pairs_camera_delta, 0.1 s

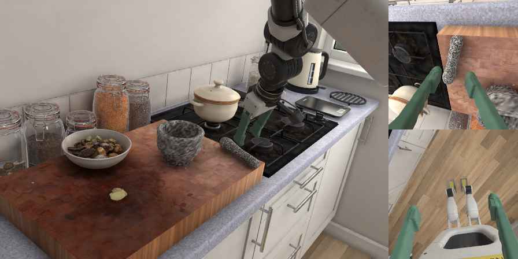R 624 -155 774, -11 91 41, 99 5 15, 124. L 145 14 1025, -19 63 76, -79 36 -49, 45. Camera 571, 11 -91 -41

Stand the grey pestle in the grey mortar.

R: position x=+0 y=+0 z=+0 | L: position x=+2 y=+3 z=+2 rotation rx=+0.1 ry=+0.4 rz=+0.6
